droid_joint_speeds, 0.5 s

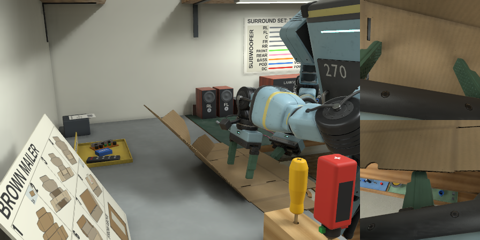R joints -22 43 -37 132 -52 -35 -113, 240 -169 804, 81 30 -50, 35 -94 0, 0. L joints 73 3 -82 91 47 -94 85, 410 -59 846, 17 1 -98, 4 -100 0, 110. Torso joints 480. Base. Camera 819 807 1230, -25 -94 -24, -96 26 -3

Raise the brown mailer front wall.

[0.11, 0.00, -0.03, -0.02, 0.13, -0.03, -0.07, 1.00, 0.00, 0.00, 0.00, 0.00, 0.00, 0.00, 0.00, 0.00, 0.000, 0.000, 0.000, 0.000]
